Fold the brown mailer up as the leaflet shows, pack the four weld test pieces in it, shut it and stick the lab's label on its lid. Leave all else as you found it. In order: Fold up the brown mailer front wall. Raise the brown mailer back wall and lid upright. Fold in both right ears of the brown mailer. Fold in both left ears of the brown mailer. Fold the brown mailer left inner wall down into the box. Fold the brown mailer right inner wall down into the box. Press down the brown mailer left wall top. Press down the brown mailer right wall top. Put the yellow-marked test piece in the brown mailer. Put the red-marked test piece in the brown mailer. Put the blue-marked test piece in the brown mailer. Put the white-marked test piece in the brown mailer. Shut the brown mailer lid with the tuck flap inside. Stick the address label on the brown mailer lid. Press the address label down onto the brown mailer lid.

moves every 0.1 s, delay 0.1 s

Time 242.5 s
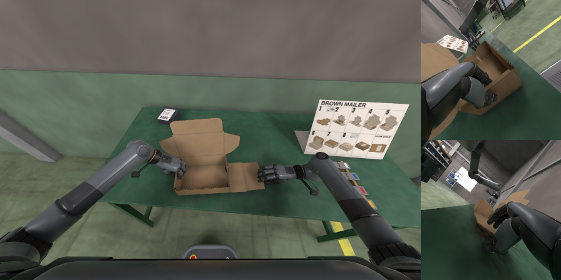C549 R565659322434575502425434503044t517517623i526578625m506578624r485578621e606606245 L462653326511599500401511504003t517463623i524443625m506443625r487444620e392602252 E500549

Rt500495501
Lt503474489i499518492m500508496r500505498
R499501501t500494501
R497500502499499500500
R495500503499498500500t500494500
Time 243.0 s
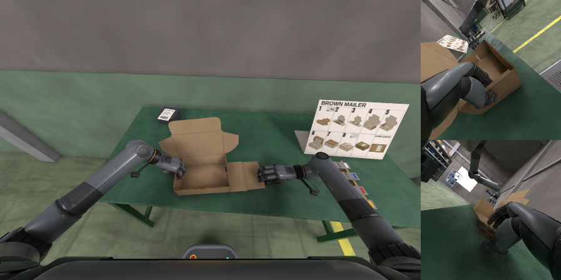C549 R565659322434575502425434503046t517516624i526578625m506578624r485578621e606606245 L461653326511599500401511504003t517463623i524443625m506443624r487444620e392602252 E500549

R494500504500497500500
R492500504500497500500
R490500505t499497500
R488500506t499499500
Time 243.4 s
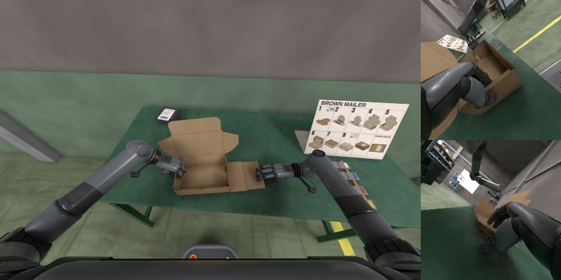C549 R562659323434575499425434500048t517513624i526578625m506578624r485578621e605606247 L461653325511599500401511504003t517463623i524443625m506444624r487444620e392602252 E500549

R486500507500499500500
R486499507t499500500
R487499507t500501500
R488499506t500503500
